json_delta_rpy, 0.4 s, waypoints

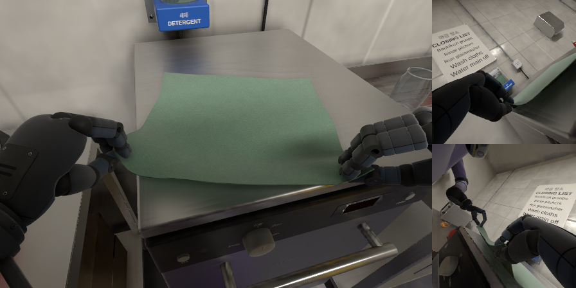R 330 -213 1161, 39 66 -64, 42 49 76, 0, tips 17 31 107, 26 46 108, 7 46 108. L 423 44 1164, 63 -37 -68, -59 33 -73, 0, tips 17 -34 105, 26 -40 106, 7 -40 106. Head -15 44. Camera 214 -22 1353, 69 -19 -70, -26 -97 0

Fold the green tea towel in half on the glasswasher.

{"right": {"position": {"x": 32.1, "y": -12.1, "z": 44.0}, "rotation": {"roll": 1.1, "pitch": 11.8, "yaw": -8.1}, "thumb": {"thumb_x": 4.2, "thumb_y": 37.3, "thumb_z": -20.8}, "index": {"index_x": 0.0, "index_y": -25.1, "index_z": -17.3}, "middle": {"middle_x": 0.0, "middle_y": -16.1, "middle_z": -9.3}}, "left": {"position": {"x": 33.7, "y": -10.2, "z": 43.3}, "rotation": {"roll": 4.6, "pitch": 8.7, "yaw": 3.1}, "thumb": {"thumb_x": 4.8, "thumb_y": -31.5, "thumb_z": -17.1}, "index": {"index_x": 0.0, "index_y": 21.4, "index_z": -15.7}, "middle": {"middle_x": 0.0, "middle_y": 12.2, "middle_z": -6.7}}, "head": {"pan": -0.1, "tilt": -0.1}}
